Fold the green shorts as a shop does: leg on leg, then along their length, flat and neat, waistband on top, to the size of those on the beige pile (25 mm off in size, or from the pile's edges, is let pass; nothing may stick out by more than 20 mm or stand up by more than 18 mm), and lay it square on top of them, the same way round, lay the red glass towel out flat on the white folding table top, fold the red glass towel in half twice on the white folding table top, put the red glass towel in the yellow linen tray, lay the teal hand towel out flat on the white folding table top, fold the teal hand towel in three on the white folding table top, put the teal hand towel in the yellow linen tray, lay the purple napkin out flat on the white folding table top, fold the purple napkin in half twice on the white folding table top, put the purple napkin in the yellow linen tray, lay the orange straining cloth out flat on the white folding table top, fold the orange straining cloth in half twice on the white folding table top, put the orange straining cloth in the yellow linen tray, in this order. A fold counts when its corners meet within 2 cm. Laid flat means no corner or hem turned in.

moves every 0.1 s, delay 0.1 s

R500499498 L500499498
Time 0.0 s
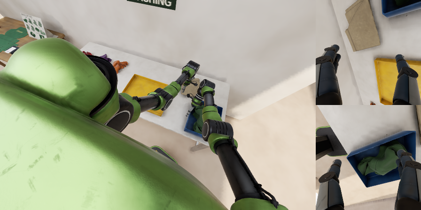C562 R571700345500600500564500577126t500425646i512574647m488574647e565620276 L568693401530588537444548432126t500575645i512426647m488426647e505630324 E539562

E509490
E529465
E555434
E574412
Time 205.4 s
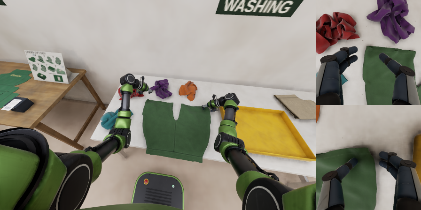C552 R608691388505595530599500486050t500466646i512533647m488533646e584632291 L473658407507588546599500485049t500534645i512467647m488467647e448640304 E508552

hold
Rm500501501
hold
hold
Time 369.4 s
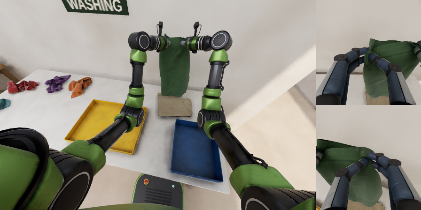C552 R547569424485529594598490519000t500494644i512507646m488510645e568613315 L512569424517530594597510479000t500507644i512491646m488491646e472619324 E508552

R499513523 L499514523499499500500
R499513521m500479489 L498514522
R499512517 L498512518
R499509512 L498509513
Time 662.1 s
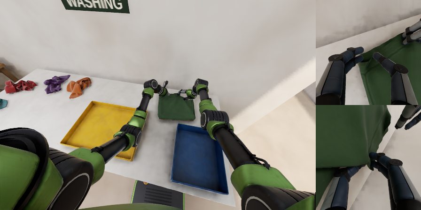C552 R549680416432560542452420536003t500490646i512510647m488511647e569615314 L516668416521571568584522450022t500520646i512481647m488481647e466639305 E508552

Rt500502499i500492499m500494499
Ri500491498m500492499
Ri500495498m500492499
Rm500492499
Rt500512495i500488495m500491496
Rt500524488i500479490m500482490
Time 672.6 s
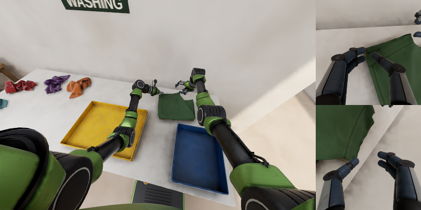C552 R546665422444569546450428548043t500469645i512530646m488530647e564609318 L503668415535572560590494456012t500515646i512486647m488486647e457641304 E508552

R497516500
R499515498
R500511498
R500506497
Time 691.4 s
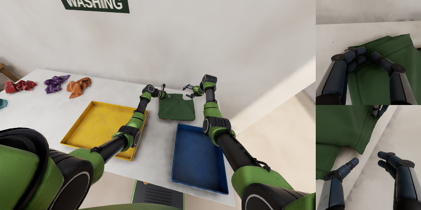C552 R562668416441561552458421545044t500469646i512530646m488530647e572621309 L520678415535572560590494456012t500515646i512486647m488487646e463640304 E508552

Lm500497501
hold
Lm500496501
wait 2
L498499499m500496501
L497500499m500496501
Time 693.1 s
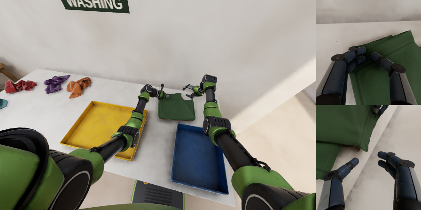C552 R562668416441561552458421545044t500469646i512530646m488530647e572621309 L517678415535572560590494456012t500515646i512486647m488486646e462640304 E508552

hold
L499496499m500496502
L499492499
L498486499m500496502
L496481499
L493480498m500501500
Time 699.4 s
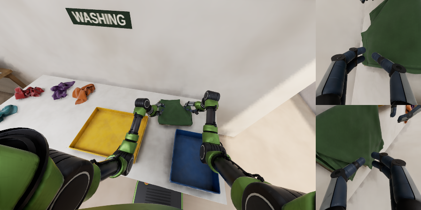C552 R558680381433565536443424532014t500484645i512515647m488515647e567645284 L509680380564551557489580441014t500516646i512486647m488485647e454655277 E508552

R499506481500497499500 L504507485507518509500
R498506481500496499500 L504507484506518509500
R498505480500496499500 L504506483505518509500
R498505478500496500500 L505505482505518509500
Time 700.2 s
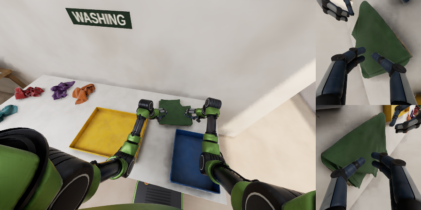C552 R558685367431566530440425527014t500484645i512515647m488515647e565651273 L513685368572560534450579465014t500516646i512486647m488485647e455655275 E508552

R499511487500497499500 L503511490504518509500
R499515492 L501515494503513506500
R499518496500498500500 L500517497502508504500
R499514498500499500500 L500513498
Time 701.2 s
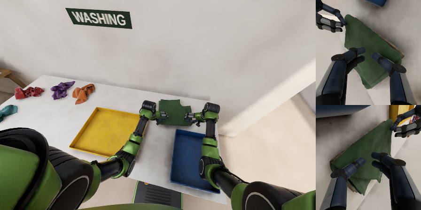C552 R558692363431567527438425525014t500484645i512515647m488515647e565653269 L514692365571567521436574481014t500516646i512486647m488485647e456655276 E508552

R505499498 L492500497
R507499497 L490500496
R508500497 L489500496
R508501496 L489501496
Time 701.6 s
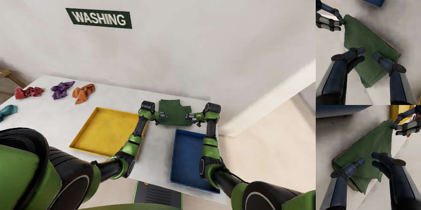C552 R559692362431567527438425524014t500484645i512515647m488515647e565653268 L512692364571567521436574481014t500516646i512486647m488485647e455655275 E508552

R505504497 L492504497
R502508498 L496507498
R500510499 L498509499
R500511499 L500509499
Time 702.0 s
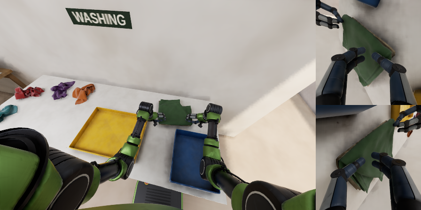C552 R561693362431567527438425524014t500484645i512515647m488515647e566653268 L509693364571567521436574481014t500516646i512486647m488485647e454656273 E508552

R500509499 L500508499
R500507499 L500507499
hold
R499501499
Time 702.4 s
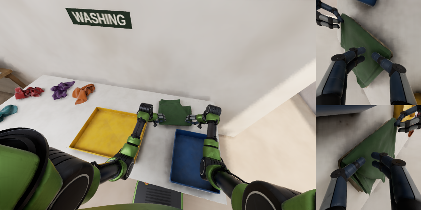C552 R561697362430567527438425524014t500484645i512515647m488515647e566653268 L510696364571567521436574481014t500516645i512486647m488485647e454656273 E508552

hold
hold
hold
hold
R500500500
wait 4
L500500499
R499500499 L500501499t500501501
R499501499t500499500 L500502499
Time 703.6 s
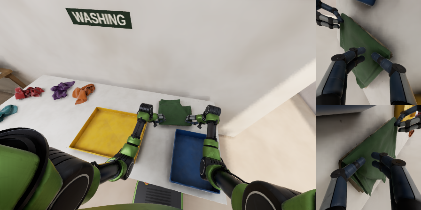C552 R561697362431567527438425525014t500484645i512515647m488515647e566653268 L509697364571567521436574481013t500516645i512486647m488485647e454656273 E508552

R499503499 L499502499
R499503500 L499503499t500502500
R499503500 L500503499
R500502500 L500503499
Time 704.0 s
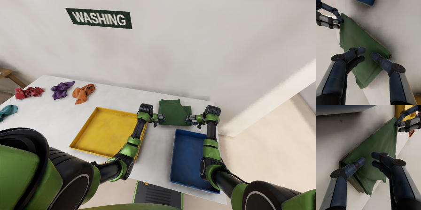C552 R561698362431567527438425525014t500484645i512515647m488515647e565653268 L509698364571567521436574481012t500515645i512486647m488485647e454656273 E508552

R500502499 Lt500504501
L500502500
Rt500498501 Lt500505502
hold
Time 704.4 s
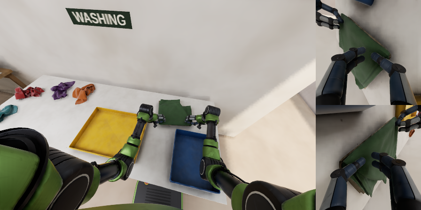C552 R561699362431567527438425524013t500485645i512515647m488515647e566653268 L509698364571567521436574481013t500515645i512486647m488485647e454656273 E508552

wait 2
R499498499t500497501 L500498499
R499495499 L500496499
R499492499 L500493499
R499490500 L500490500t500502500
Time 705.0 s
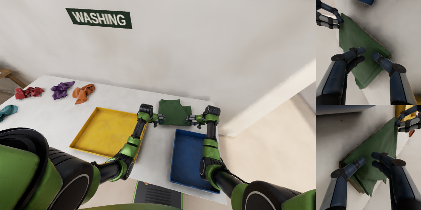C552 R561699362431567527438425525014t500484645i512515647m488515647e565653268 L510698364571567521436574481014t500517646i512486647m488485647e454656273 E508552

R499488500 L500489500
R499487500500500499500 L500488500
R499488499t500501500 L500489500t500498500
R499488500 L500489500500501500500
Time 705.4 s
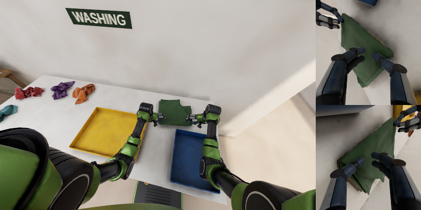C552 R561695362431567527438426525016t500482646i512515647m488515647e565653268 L510695364571567521436574481016t500519646i512486647m488485647e454656273 E508552

R499490499 L500491499
R499492499 L500492499
R499495499
hold
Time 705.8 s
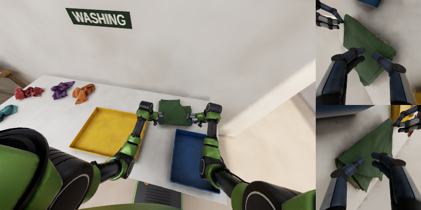C552 R561692362431567527437426525015t500483646i512515647m488515647e565653268 L510692364571567521436574482014t500517646i512486647m488485647e455656274 E508552

L500499499
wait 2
L499499501
R500499499 L497500503
L495500506
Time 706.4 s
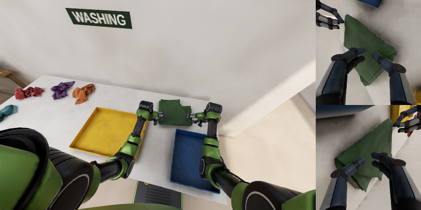C552 R561691362431567527437426525015t500483646i512515647m488515647e565653269 L510691364571567521436574482014t500516646i512486647m488485647e455656274 E508552

L494500507
L494499508
L494500508500499500500
L494501507
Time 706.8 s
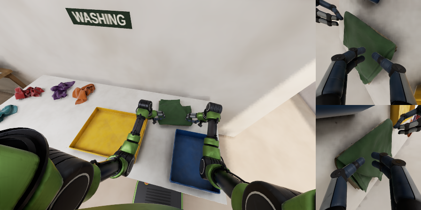C552 R561691362431567527437426525015t500483646i512515647m488515647e565653268 L508691367571567521436574482014t500516646i512486647m488485647e455655276 E508552

L494503506
L496506504
L498508502
L500510500
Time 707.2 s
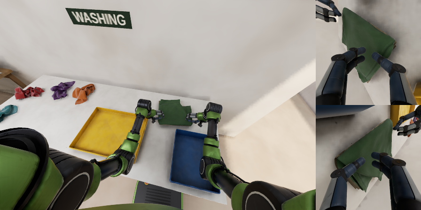C552 R561691362431567527437426525015t500483646i512515647m488515647e565653268 L506693369571567521436574481014t500516646i512486647m488485647e454655278 E508552

L500510499
L500511499
L500511499
L500509499
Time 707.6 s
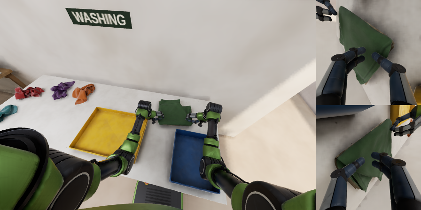C552 R561691362431567527437426525015t500483646i512515647m488515647e565653268 L506697369571567521436574481014t500516646i512486647m488485647e454655278 E508552

L500506499
L500503499t500500499
hold
hold
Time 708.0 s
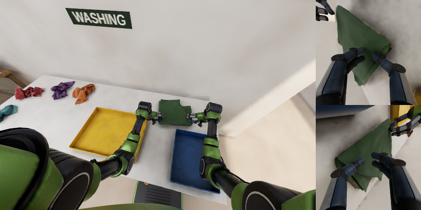C552 R561691362431567527437426525015t500483646i512515647m488515647e565653269 L507699369571567521436574481012t500515645i512486647m488485647e454655277 E508552

L500500499
Lt500502501
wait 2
L499497499t500502501
L499494500
L499489500t500502501
L500485500
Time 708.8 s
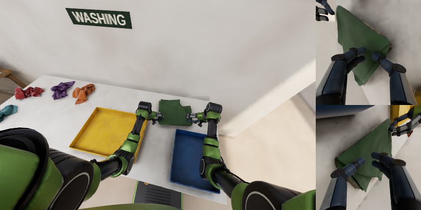C552 R561691362431567527437426525015t500483646i512515647m488515647e565653269 L507698369571567521436574481014t500516645i512486647m488485647e454655277 E508552

L500483500
L499483500t500499500
L499486500
L499488500
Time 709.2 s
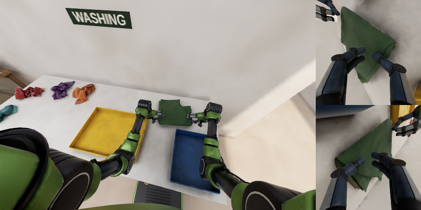C552 R561691362431567527437426525015t500483646i512515647m488515647e565653268 L507693369571567521436574481015t500517646i512486647m488485647e455655278 E508552

hold
hold
hold
hold
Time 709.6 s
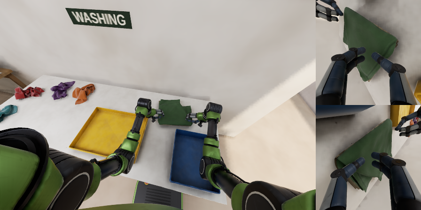C552 R561691362431567527437426525015t500483646i512515647m488515647e565653268 L506690370571567521436574481014t500516646i512486647m488485647e455654279 E508552

R500497499 L500497499
R500492499e500492501 L500492499e501492502
R500484499e500484501 L500484499e501483502
R499476499e500476501 L500476499e501476502
R499470499e500474502 L499469499e501473503
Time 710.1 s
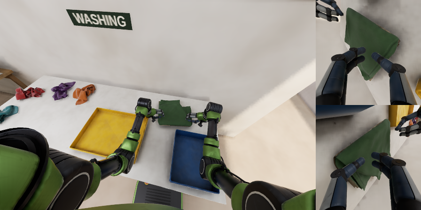C552 R561688360431567528438426525015t500483646i512515647m488515647e565651267 L507688369571567521436574481014t500516646i512486647m488485647e454653278 E508552

R499468499e501473502 L499468499e501473503
R500469499e501473502 L499469499e501473503
R500473499e501473501 L500473499e501473502
R500474500e500473501 L500474499e501473502
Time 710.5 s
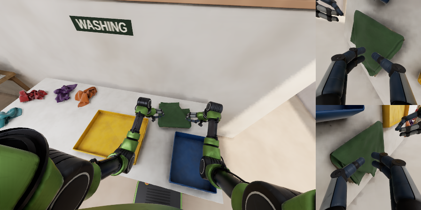C552 R563689362431567527437426525015t500483646i512515647m488515647e568653268 L509688369571567521436574481014t500516646i512486647m488485647e457655279 E508552

R499474499e500473501 L500475499e501473502
R499473499e500473501 L499474499e500473502
R499474499e500473501 L499475499e500473502
R500479499e500474501 L499478499e500473501
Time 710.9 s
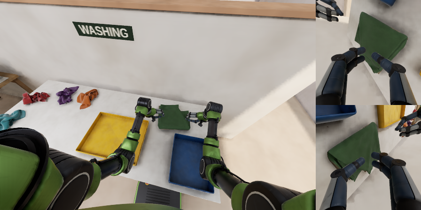C552 R562684363431567527437426525015t500483646i512515647m488515647e567648270 L508684371571567521436574481014t500516646i512486647m488485647e457650280 E508552

R500486499 L500486499
hold
hold
hold
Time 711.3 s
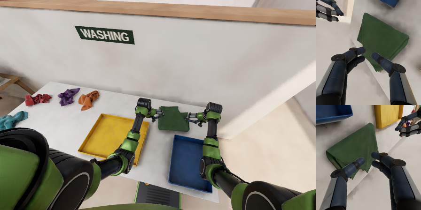C552 R560690362431567527437426525015t500483646i512515647m488515647e564652268 L506689369571567521436574481014t500516646i512486647m488485647e454654279 E508552

hold
hold
hold
B500502500
B500506500
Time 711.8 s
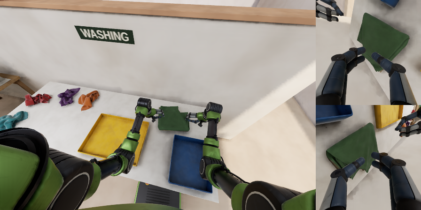C552 R560690362431567527437426525015t500483646i512515647m488515647e564652268 L506689369571567521436574481014t500516646i512486647m488485647e454653278 E508552

B500510501
B499513501
B499517501
B499521502
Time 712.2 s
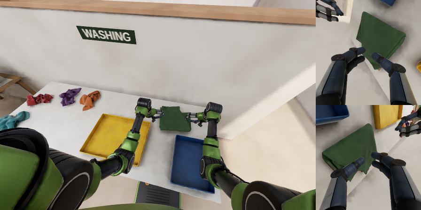C552 R560690362431567528438426525015t500483646i512515647m488515647e564652269 L505689370571567521436574481014t500516646i512486647m488485647e454653280 E508552

B499525502
B499529502
B499532502
B498535503
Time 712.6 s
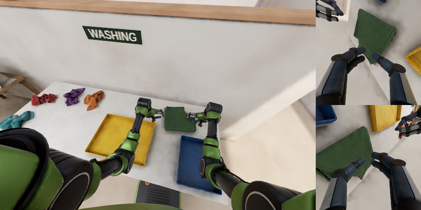C553 R559694359431567527438426525015t500483646i512515647m488515647e565656265 L505694366571567521436574481014t500516646i512486647m488485647e455658275 E508552

B498538503
B498542503
B498545503
B498548504
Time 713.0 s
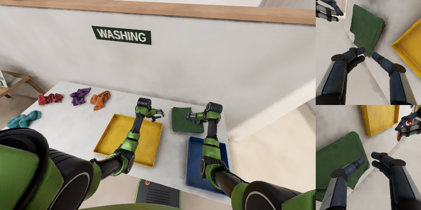C552 R556688362431567527438426525015t500483646i512515647m488515647e562650269 L502687370571567521436574481014t500516646i512486647m488485647e452652279 E508552

B498551504
B498554504
B497557504
B497559505
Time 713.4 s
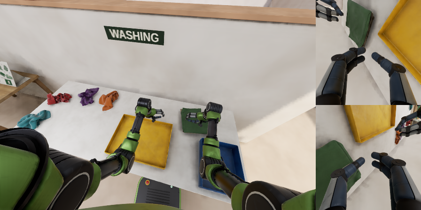C552 R558690363431567526437426524015t500483646i512515647m488515647e566652269 L504690370571567522436574480014t500516646i512486647m488485647e456654279 E508552

B497561505
B497563505
B497565505
B497567505
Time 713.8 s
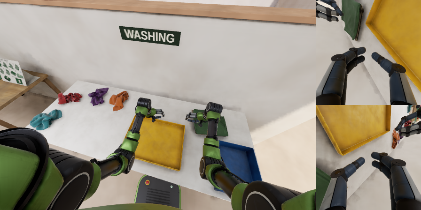C552 R556690360431567528438426525015t500483646i512515647m488515647e563652266 L502689368571567521436574482014t500516646i512486647m488485647e453654277 E508552

B497569505
B497571505
B497572505
B497572506
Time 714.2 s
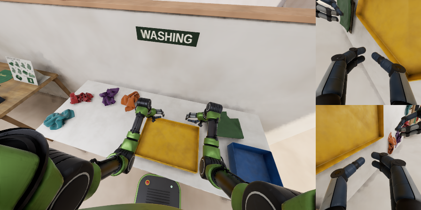C552 R562688363431567527437426525015t500483646i512515647m488515647e570650269 L507687371571567521436574481014t500516646i512486647m488485647e459651279 E508552

B496573506
B496574506
B497575505
B497575505
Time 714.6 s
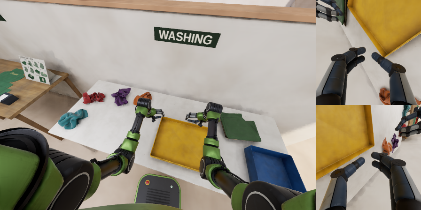C552 R555688366431567528438426525015t500483646i512515647m488515647e563650272 L501688374571567521436574481014t500516646i512486647m488485647e452652283 E508552

B496575506
B496575506
B497575506
B497574506
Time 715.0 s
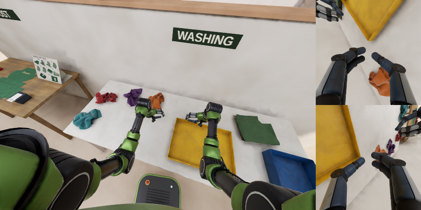C552 R557689362431567528438426525015t500483646i512515647m488515647e566651268 L503689370571567521436574481014t500516646i512486647m488485647e455653279 E508552

B497573506
B497573505
B497572505
B496570505
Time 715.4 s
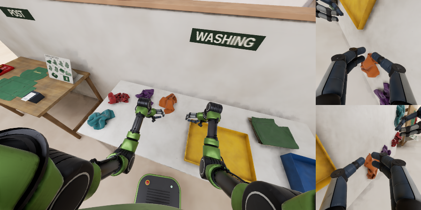C552 R559692362431567528438426525015t500483646i512515647m488515647e566653268 L504691370571567521436574481014t500516646i512486647m488485647e456655279 E508552

B496568505
B497567505
B497566505
B497564505
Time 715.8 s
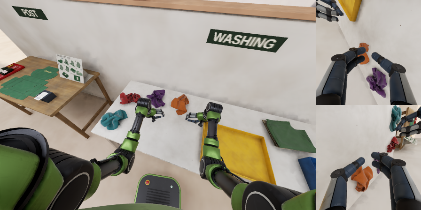C552 R559689361431567527437426524015t500483646i512515647m488515647e569652267 L505689368571567522436574480014t500516646i512486647m488485647e458653277 E508552

B497561505
B498558505
B498556504
B498554504
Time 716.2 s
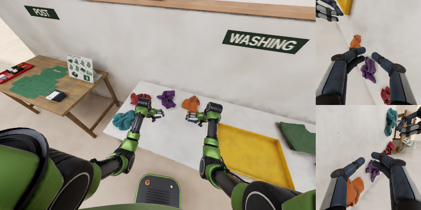C552 R556689362431567527437426525015t500483646i512515647m488515647e564651268 L501689370571567521436574481014t500516646i512486647m488485647e453653279 E508552

B497551504
B498548504
B498545503
B498542503
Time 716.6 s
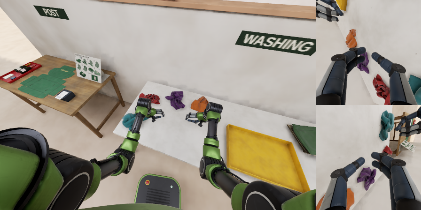C552 R558691362431567527437426525015t500483646i512515647m488515647e565653268 L503690370571567522436574481014t500516646i512486647m488485647e455655278 E508552

B498539503
B499535503
B499532502
B499528502
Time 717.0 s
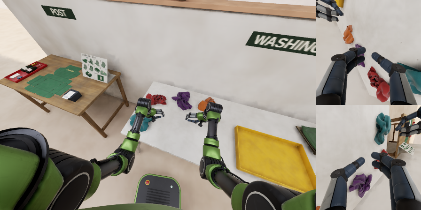C552 R561690362431567527437426525015t500483646i512515647m488515647e567652269 L506690370571567521436574481014t500516646i512486647m488485647e456654279 E508552

B499525502
B499521502
B499517501
B499513501
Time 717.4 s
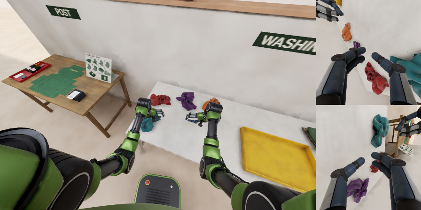C552 R558693363431567527437426525015t500483646i512515647m488515647e564655270 L504692371571567521436574481014t500516646i512486647m488485647e453656280 E508552

B499510501
R501500499 B500506500
hold
hold
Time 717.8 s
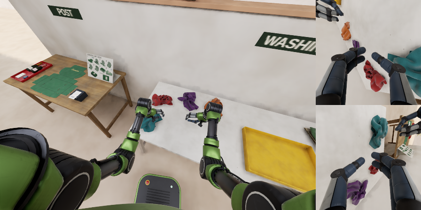C552 R557688360431567527437426525015t500483646i512515647m488515647e561650266 L502687367571567521436574481014t500516646i512486647m488485647e451652277 E508552

hold
hold
hold
hold
